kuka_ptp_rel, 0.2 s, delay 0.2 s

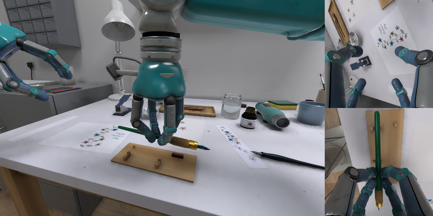R joints 89 18 -67 98 -99 95 -24, 385 39 823, 6 4 -100, 50 -87 0, 11, tips 0 -12 122, 11 0 122, 0 12 123, -13 0 123. L joints 136 98 -136 134 91 -28 61, 435 277 906, 49 -43 -76, -87 -19 -45, 70, tips 0 42 123, 42 0 123, 0 -42 123, -41 0 123. Torso joints 306. Base. Head 6 17. Camera 172 10 940, 95 10 -29, 11 -99 0

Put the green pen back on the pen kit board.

R: PTP_REL {A1 -0.06, A2 0.00, A3 -0.07, A4 0.01, A5 -0.07, A6 -0.07, A7 -0.01}
R: GRIP(0.0)
L: PTP_REL {A1 -0.04, A2 -0.07, A3 -0.01, A4 0.02, A5 -0.13, A6 0.06, A7 0.15}
L: GRIP(69.6)
SET_base({forward 0.2, left 0.1, turn_left -0.05})
